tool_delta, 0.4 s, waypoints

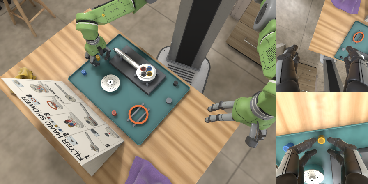R -198 857 533, 1 100 0, 76 0 65, 29, tips 18 -22 147, 18 23 147, -18 23 146, -18 -23 147. L 279 593 144, 0 100 0, -93 0 37, 126, tips 18 74 147, 18 -74 147, -18 -74 147, -18 74 147. Base. Camera 887, -1 92 38, 100 1 0

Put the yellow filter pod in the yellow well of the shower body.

R501499501500500500473t500508500i500493500m500491500r500510500 L500500500500500500500 B500500500
